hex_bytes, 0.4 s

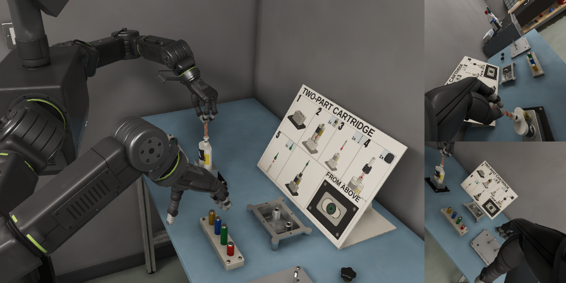R -32 489 601, 0 100 0, 85 0 53, 81, tips 13 -10 103, 18 89 104, 3 90 105, -11 90 102, -24 88 86. L -24 561 1103, 6 100 -2, -79 7 61, 1, tips 13 -32 104, 20 -42 105, 4 -47 105, -9 -36 47, -18 -35 43. Camera 772, 0 50 87, 100 0 0

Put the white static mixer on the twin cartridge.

800800800800800800000800800800800800800800800800800800800800800800802800830800800800FFF7FD80980C800800800800800800800800800800800800
